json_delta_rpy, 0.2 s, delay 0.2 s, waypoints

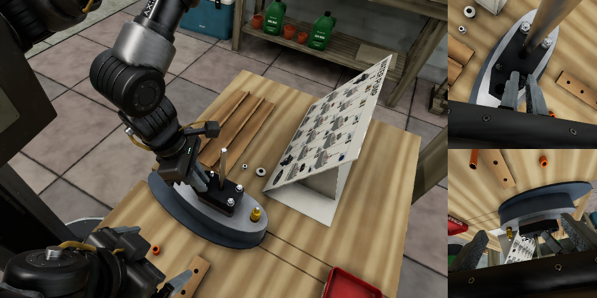R 468 -9 992, 17 56 -81, -96 29 0, 110. L 472 173 948, 43 8 -90, 19 -98 0, 12. Base. Camera 602 -128 1468, -18 61 -77, 94 34 5

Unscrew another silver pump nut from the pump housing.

{"right": {"position": {"x": 0.5, "y": 0.4, "z": -0.1}}, "left": {"position": {"x": 0.0, "y": 0.0, "z": -2.0}, "rotation": {"roll": 0.2, "pitch": -0.3, "yaw": 19.1}, "grip": 0.00}}
